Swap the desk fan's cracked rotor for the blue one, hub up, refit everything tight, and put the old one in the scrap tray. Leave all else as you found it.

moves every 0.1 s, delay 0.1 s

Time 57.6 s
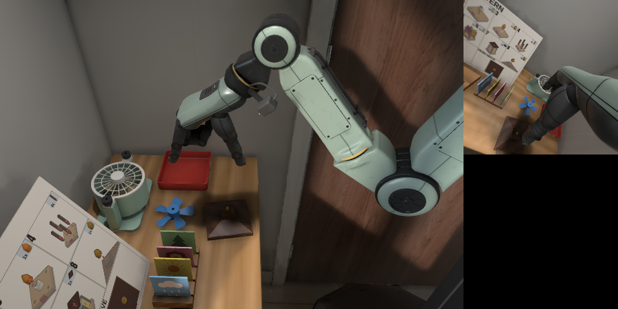C541 R482610373501600499400501508081t520487647i520621650m508553590r486548580e574610357

R503498501
hold
R503498501
hold
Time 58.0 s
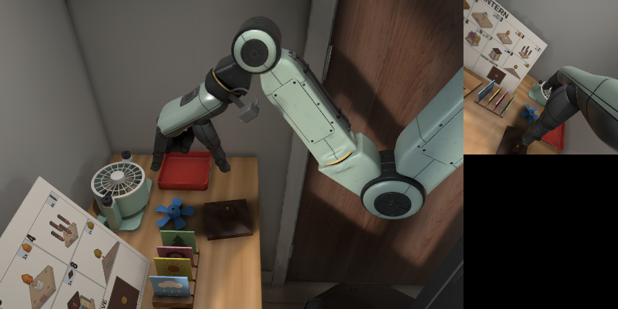C541 R478610369501600499400501504081t520487647i520621650m508553590r486548580e568610355

hold
hold
hold
hold
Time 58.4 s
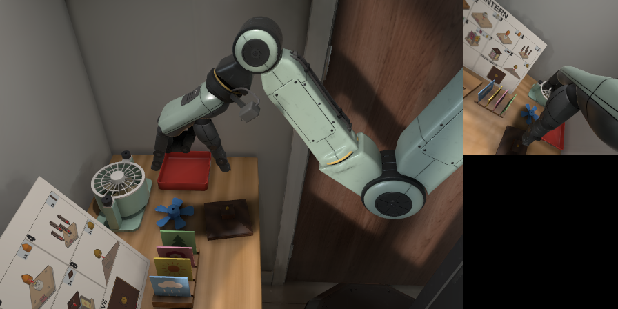C541 R477610369501600499400501505080t520487647i520621650m508553590r486548580e569610355

hold
hold
R496501501t500503501i500498500
R493502501t500506501i500494500
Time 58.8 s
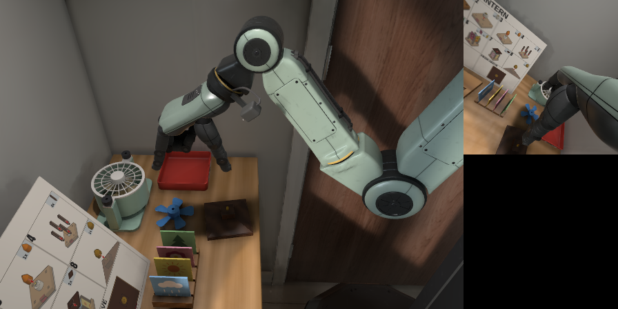C541 R478610369500600499400501505080t520487647i520621650m508553590r486548580e569610355

R490502501t500509501i500492500
R487503502t500510500i500493499
R483504503t500510500i500493499
R481505503t500511500i500492500
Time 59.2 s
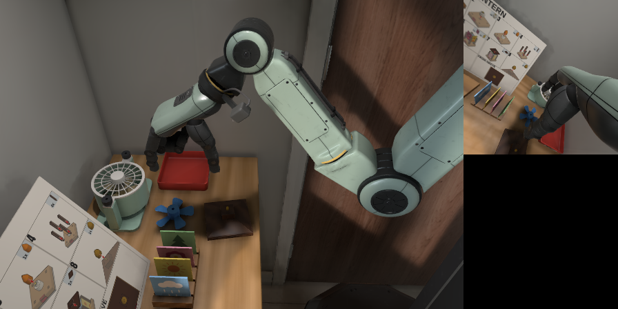C541 R473611370501600499400501504066t520497649i520611650m508553590r486548580e566609356

R481505503t500511500i500490500
R480505503t500511500i500489500
R479505503t500511500i500489500
R477505502t500510500i500489500
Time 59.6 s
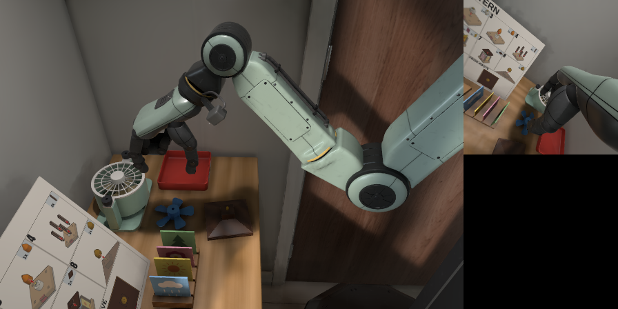C541 R465613371501600499400501504046t520510649i520599650m508553590r486548580e560607357

R476506502t500510500i500490500
R475506502t500509500i500495500
R475505503t500502500i500496500
R475505503t501514497i502483496m500500497r500501498
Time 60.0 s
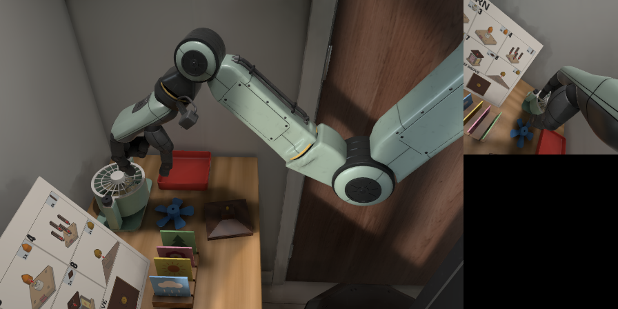C541 R454616372501600499400501504028t520523649i520587650m508553590r486548580e554604358

R476506503t500501500i500499500m500500499r500501500
R476506503t499501500i499501500m500500501r500500501
R476508503t499496501i498508501
R477511503i499503500m500500501
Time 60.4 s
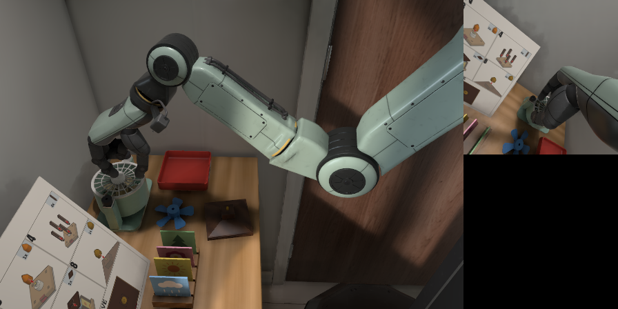C541 R443619374501600499400501504021t520528648i520582650m508553589r486549579e546600359

R480512503
R482512503
R486514502
R489515501
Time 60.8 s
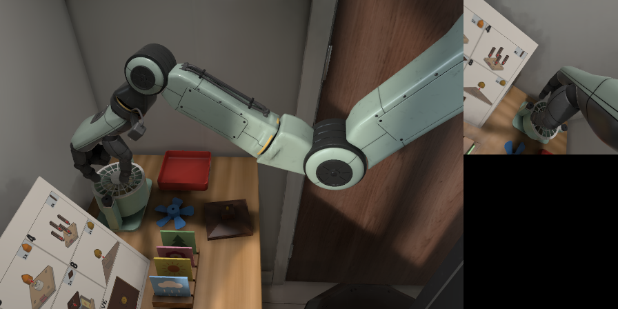C541 R433624375501600498400501504023t519526648i520585649m508553590r486548580e541596360

R492515501
R494513500
R496510500
R497508501
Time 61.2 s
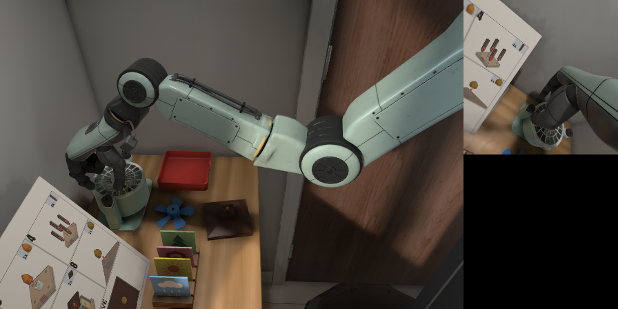C541 R429630375501600498400501504023t519526648i520585649m508553590r486548580e539595361

hold
hold
hold
hold
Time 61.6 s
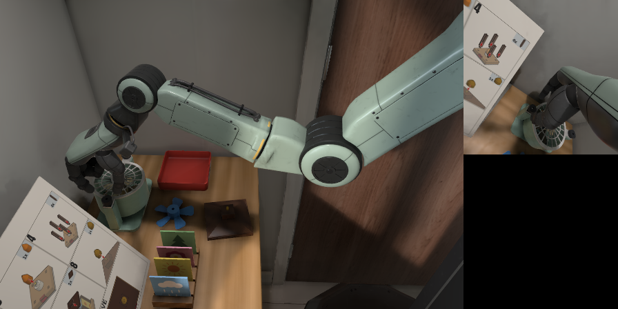C541 R429633376500600499400501505023t519526648i520585649m508553590r486548580e539595361

hold
R500503499t500504500i500498500
R500506499t500505500i500497500
R501509499
R502511500t500501500i500501500
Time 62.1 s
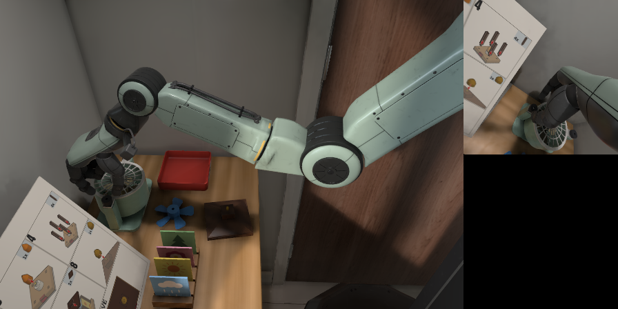C541 R429634375500600499400501505018t519530648i520583650m508552590r486548580e540595360

R501513500t501509498i501491498m500500498r500500498
R501512500t500500501i500500501m499500500r500500499
R500510500t499500500i500501500m500500501
R500509500t500511498i501490498m500500499r500500499
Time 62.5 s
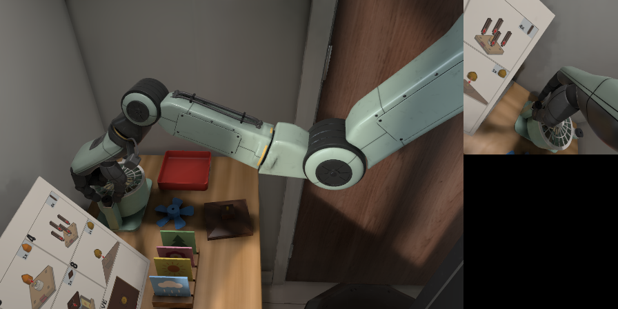C541 R429640375501600499400501504013t520534648i520581650m508552589r486548579e541596360

Rt500499500i500499500m500500501r500500501
R500501499
Rt500492501i499504501m500500501
R500500500t500496501
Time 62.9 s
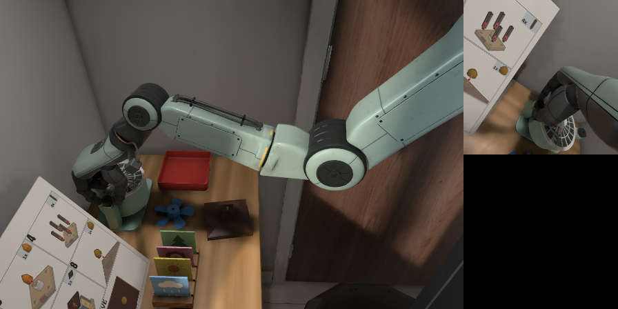C541 R429642375501600499400501504013t520534648i521580650m508552590r486548580e541596360

Rt500499500
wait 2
R499499501t500504500i500497500
R498498502t500505500i501495500
hold
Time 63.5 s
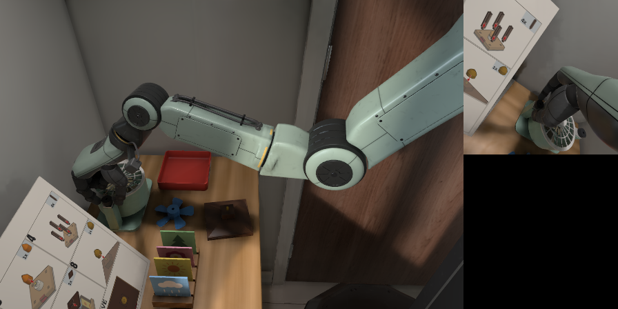C541 R429641375500600499400500505013t520533649i520580650m508552590r486548580e541596360

R500500501t500504500i501495500
Rt500499500i500496500
Rt499500500i499500500
Rt500504499i500497499m500500499r500500499
R500500500t501507498i501494498m500499496r500500496
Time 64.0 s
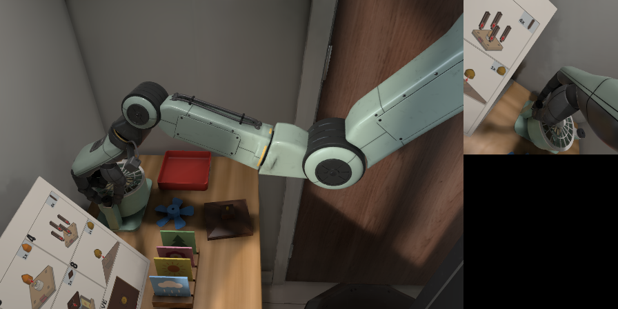C541 R429641376500600499400500505009t519535649i521576650m508552590r486548580e541596360

Rt501508498i501493498
Rt501509498i501491498m500500496r500500496
Rm500500496r500500497
Rt501510498m500500496r500500497
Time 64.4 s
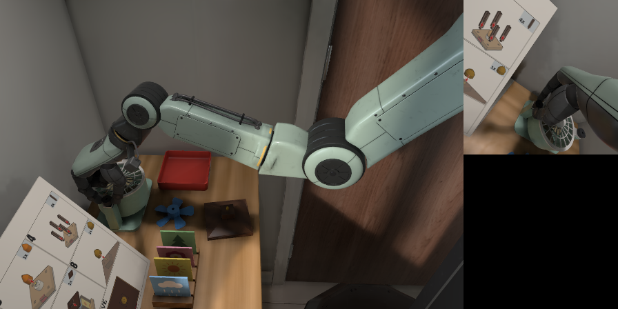C541 R429641376500600499400501505007t520537648i521575650m508552585r486548575e541596360

Ri502491497m500500496r500501497
Rm500500496r500501497
Rm500500496r500501497
hold
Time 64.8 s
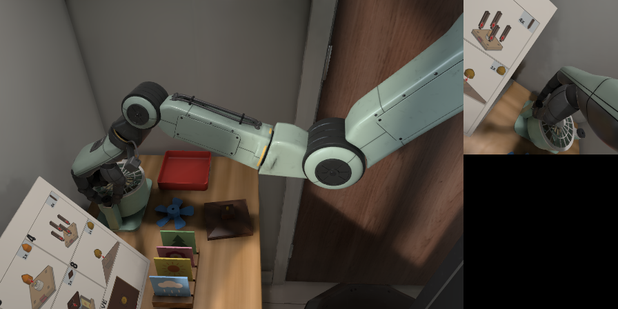C541 R429641376500600499400501505006t520538649i522574650m508552580r486549571e541596360

Rm500501497r500501497
hold
hold
Rm500501499r500501499
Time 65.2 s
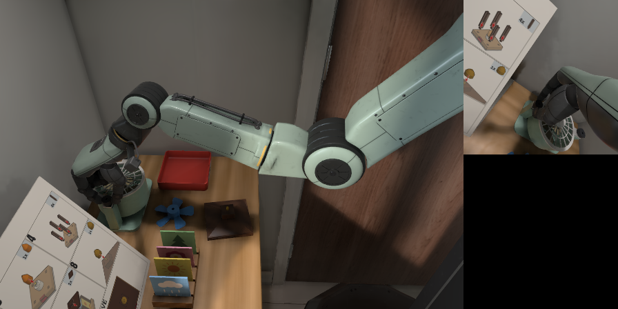C541 R429641376500600499400501505007t520538649i522575650m508553576r486551568e541596360

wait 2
R500500500500497500500
R500500500500490500500
R500500500500486500500
R500500500499485500500
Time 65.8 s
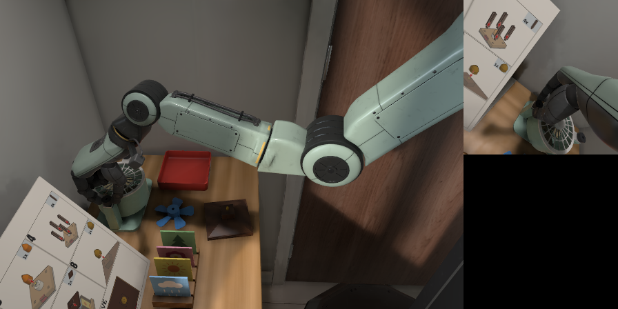C541 R429641376501600499400501495007t520538649i522575650m508554576r486551567e540595361

R500500500499485500500
R500499500500485500500
R500500500500485500500
R500500500500485500500
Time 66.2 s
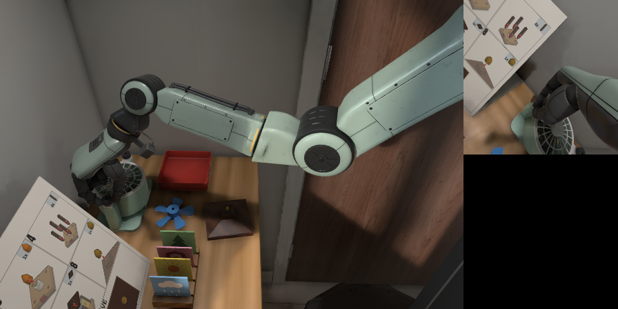C541 R428641376501600499404501472007t520538649i522575650m508554576r486551567e537593365

R501499500500485500500
R501500500499485500500
R500500500499486500500
R500499500500486500500t498505498i501493498
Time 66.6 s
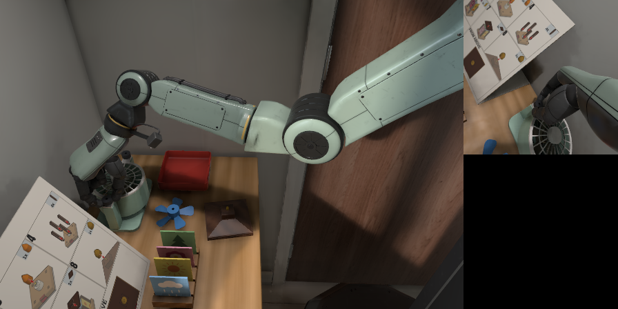C541 R429641376501600499413500450007t522539649i521575650m508554576r486551567e533589368

R500499500500485500500t496502499i500496499m500500501r500500501
R500500501500486500500m500500503r500499502
R500500501500488500500t495503499i500495499r500499503
R500499501500489500500t495505498i501493498r500500502
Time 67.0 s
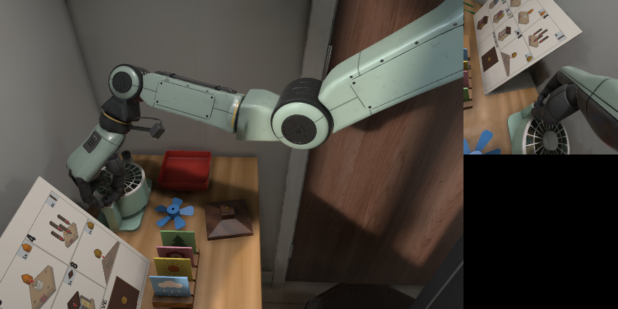C541 R429641376501600499426500433007t523538648i521575650m508554577r486551569e528583371

R499499502500492500500t495506498i502492498m500500499r500501500
R499500502t495506498i502490497r500501498
Rt497508498m500500498
hold
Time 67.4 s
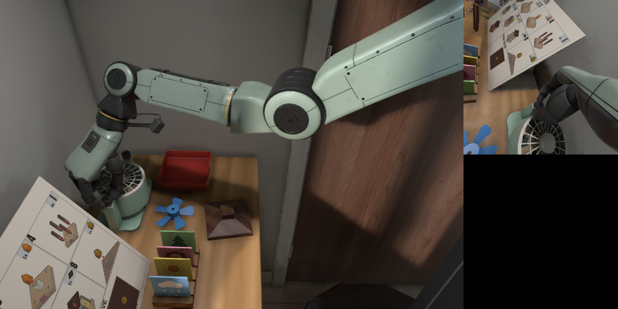C541 R429641376501600499433500426006t520539648i522574650m508554577r486552569e525579373

R500500500500500500500t499507499i501492498
Rt499503499i500497499
Rt501500500i500501500m500500501
Rt500499500
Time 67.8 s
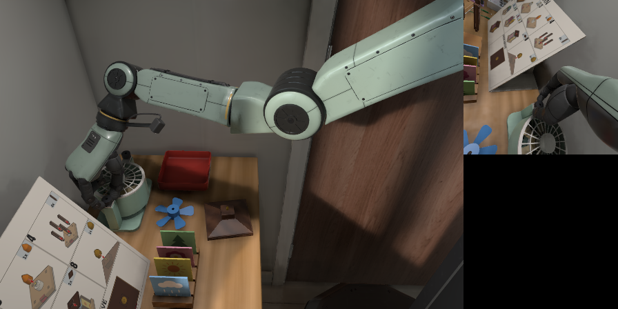C541 R429641376501600499433500426007t520538648i521575650m508554576r486552568e525579373

Rt500499500
Rt500498500i500501500
Rt500497500i500502500
Rt500497500
Rt500497500
Rt500497500
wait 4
R500500500
hold
hold
R500500500500503500500
R500500500500509500500
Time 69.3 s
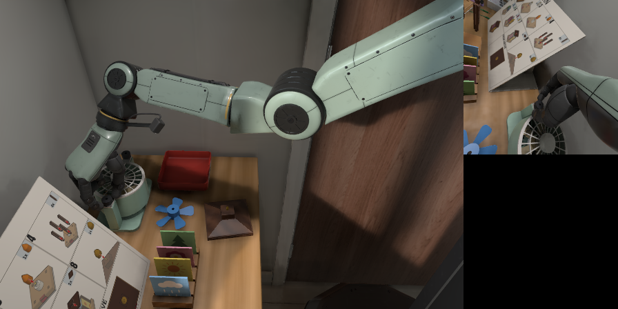C541 R429641376501600499433500426013t520534648i522578650m508554577r486552568e525579373

R501500500500513500500m500500501r500499502
R501500500500513500500i499501500m500499505r500498504
R500500500500513500500m500499506r500498506
R500500501500514500500i499501500m500499507r500499506
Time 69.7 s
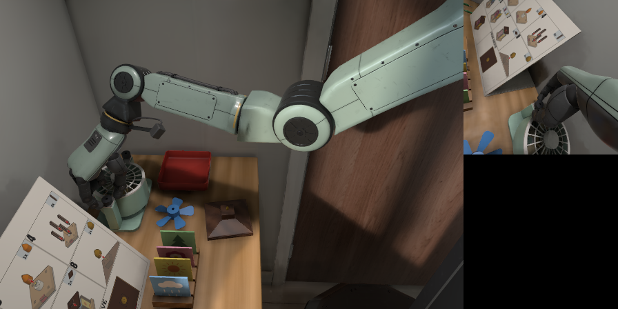C541 R429641376502600499421500438013t520533648i521578650m508553579r486550570e530584371

R501501500500514500500t500499501m500500506r500499506
R500500499500516500500m500500505r500499505
R500500499500519500500
R501500500501521500500m500500502
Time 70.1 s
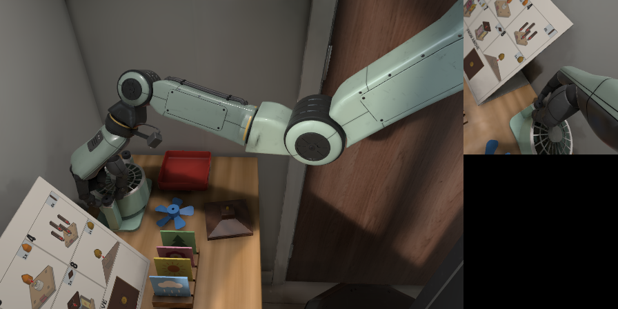C541 R429641376501600498409501458014t519533649i520579650m508552587r486548578e535590368

R501500500501521500500
R500500500500519500500
R500500500500518500500r500500501
R500500500501517500500m499500501
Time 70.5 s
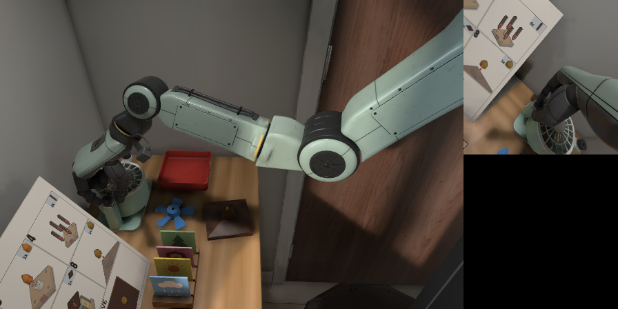C541 R429641376501600498401501488014t519532649i520579650m508552589r486548579e540595363

R500501499501516500500
R500500500501516500500
R500499500500516500500
R500500500500517500500
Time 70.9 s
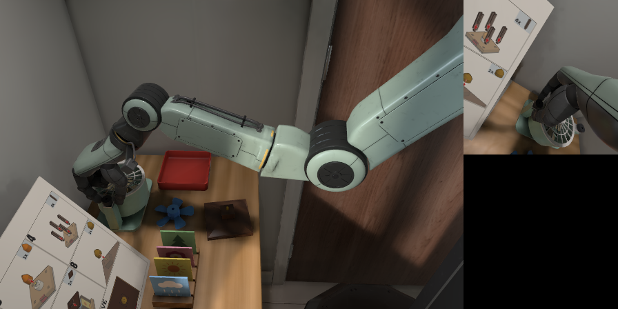C541 R429641376500600498401501515014t520532649i520579650m508552590r486548580e542597359

R500501500501517500500
R500500499501516500500
R500500499500516500500
R500500500500516500500
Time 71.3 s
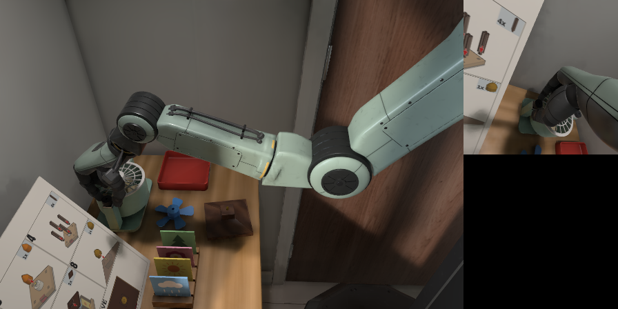C541 R429641376500600498408501540014t520532649i520579650m508552590r486548580e542597356

R500500500501518499500
R500500500501520499500
R500500500500521500500i500501500
R500500499500521500500
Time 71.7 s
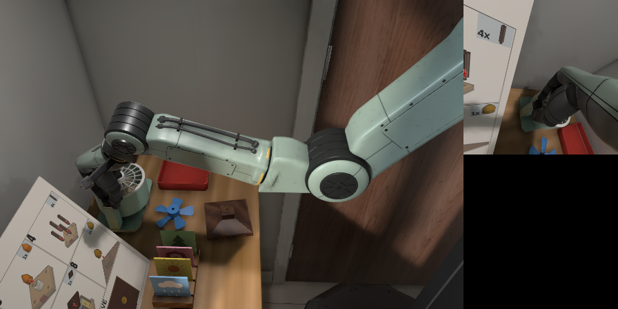C541 R429641375499600498423501564014t520532649i521579650m508552590r486548580e539596353

R500500500501521499500i499501500
R500501500501520499500
R500501500500520500500
R500501500500519499500
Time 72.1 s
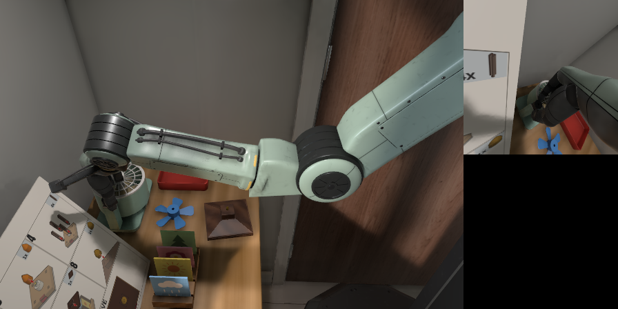C541 R428641375499600499447501585014t520532649i520580650m508552590r486548580e534592349

R500501500500518499500
R500501500500511499500
Ri499501501
hold
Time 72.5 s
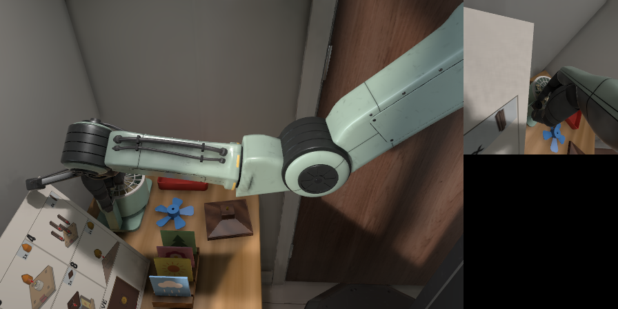C541 R428641375498600499470501595014t520532649i520579650m508552590r486548580e528587348

R501501500
hold
R501501500500500500500
hold
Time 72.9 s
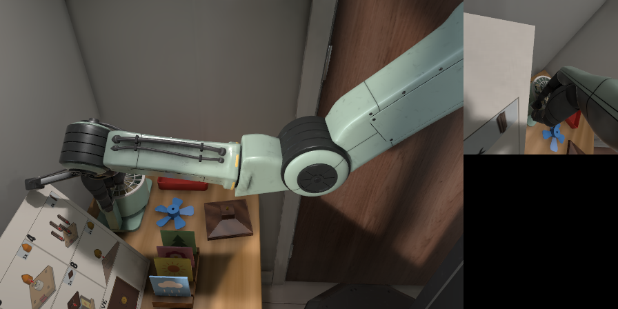C541 R428640375499600499470501595014t520532649i520580651m508552590r486548580e528587348

Ri500501500
hold
Ri500501499
Rt500503500i500497500
Rt500506500i500494500
Ri500495500
Rt500502500i501493500
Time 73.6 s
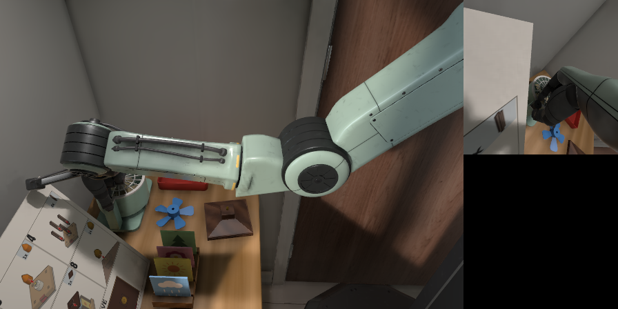C541 R428640375499600499470500595011t520535649i520579651m508552590r486548580e528587348

Rt500500499i501493500
Ri501493500
Rt500504499i501496498
R500501499t500509498i501493497m500500498r500500498
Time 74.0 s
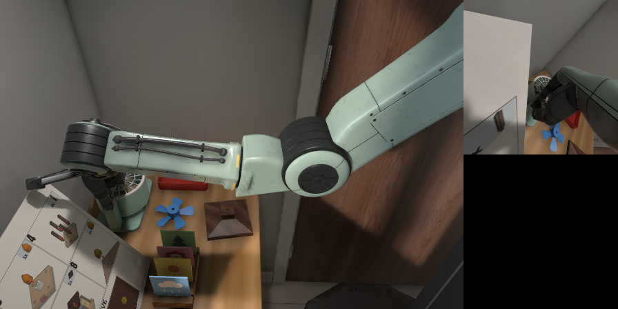C541 R428640375499600499470500595008t520535649i521573651m507552590r486548580e528587348

R500500499t501513497i502490496m501500496r500500496
Ri502489497
Rt501508499i501492498m500500496r500500496
Rt500505499i500495498m500500496r500500497
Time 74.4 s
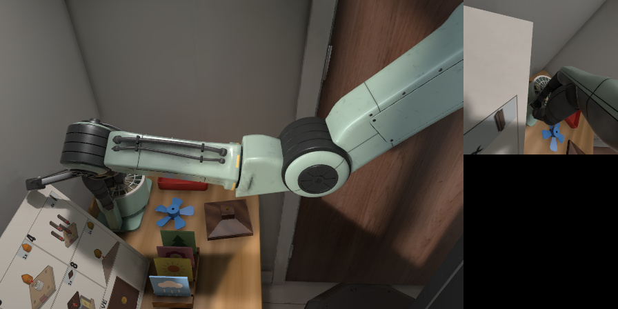C541 R429641375499600499470501595006t519537648i521573650m508552586r486548576e528587348

Rm500500496r500500497
Ri501494499m500500496r500501497
Ri501494499
hold
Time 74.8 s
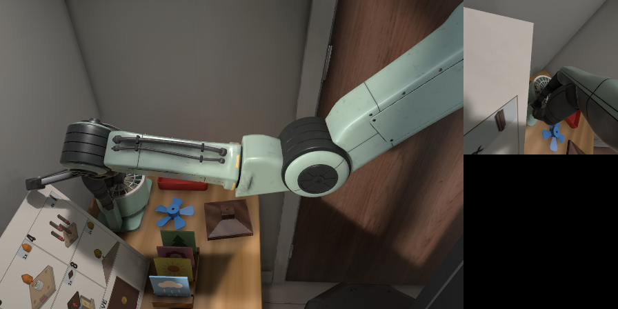C541 R428641375499600499470501595007t519537649i521574650m508552582r486549573e528587348

hold
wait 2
R499500500500495500500
R499500500500487500500
R500500500500481500500
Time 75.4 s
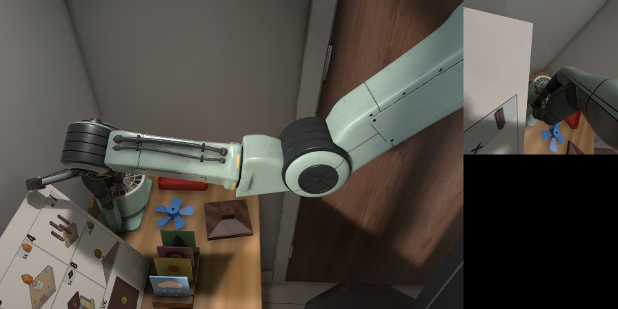C541 R428640375499600499467501594007t519537649i521573651m508553580r486549571e529587348

R501500500500479500500
R501500500499480500500t501506499r500501500
R500500500499480501500
R500500500500480501500t500506499i501492498
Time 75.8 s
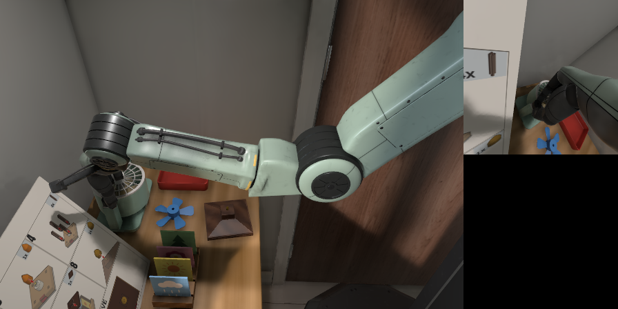C541 R429640375500600499441501580007t519537649i521574651m508553580r486550571e535593350

R500500500500481500500t500507498i501491497m500501499r500500499
R500500500500481500500t501508498i502490497m500501498r500501498
R501500500499481501500t501509498i502489497m500501497r500501497
R501500500499481501500t501510497i502488496
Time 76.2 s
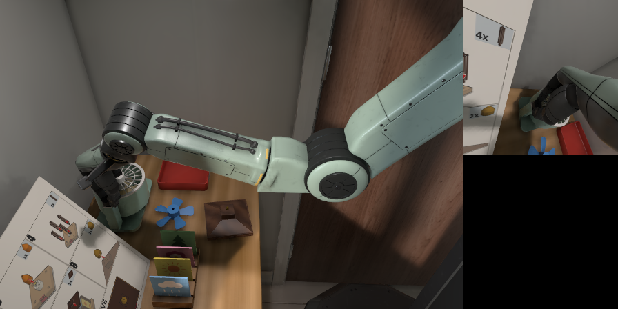C541 R429641376500600499419501559006t519538649i521574650m508553579r486550570e540596353

R500500500500481500500m500500498
R500500500500483500500r500501499
R500500500499484500500
R500499500499484500500
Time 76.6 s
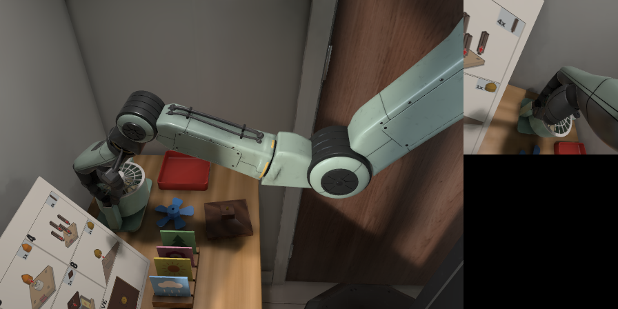C541 R429641376500600499406500534006t520539648i521574650m508554577r486551568e542597357

R500499500499484500500
R500500500500484500500
R500500500500483500500
R501499500499482500500
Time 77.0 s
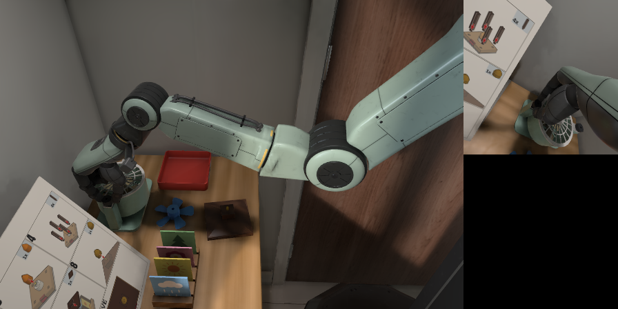C541 R429641376500600499400501509006t519539648i521574650m508554576r486552568e541596360

R500499500499482500500
R499500500500481500500
R500499500500481500500
R500499500499481500500
